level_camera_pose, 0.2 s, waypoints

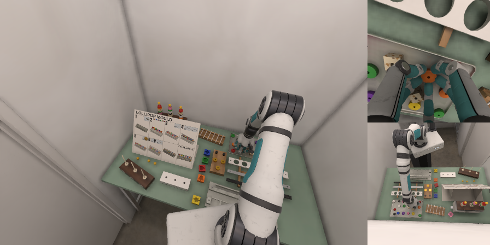R 392 859 581, 0 100 0, -59 0 81, 25, tips 0 -20 146, 19 -6 146, 12 17 147, -12 17 146, -20 -6 146. Base. Camera 878, 0 72 70, 100 0 0
R598715395500600500441500581025t500500500i500500500m500500500r500500500l500500500 B500500500

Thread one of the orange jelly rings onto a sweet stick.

R598709395500600500441500581010t500508496i488504493m492489493r508489493l512504493
